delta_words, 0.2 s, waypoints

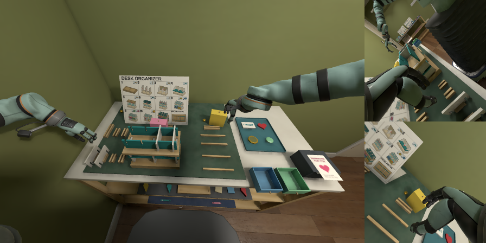R 211 398 403, -9 100 0, 4 0 100, 50, tips 13 8 105, 18 70 106, 3 70 106. L -407 434 295, 0 100 0, -100 0 4, 25, tips 12 -20 105, 18 -58 105, 4 -58 105. Base. Camera 1418, 0 73 68, 100 0 0

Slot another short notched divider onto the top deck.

R right 0t500500500i500500500m500500500 L left 5 down 46 away 1 tipaway 0 open 1t500500500i500500500 B500500500
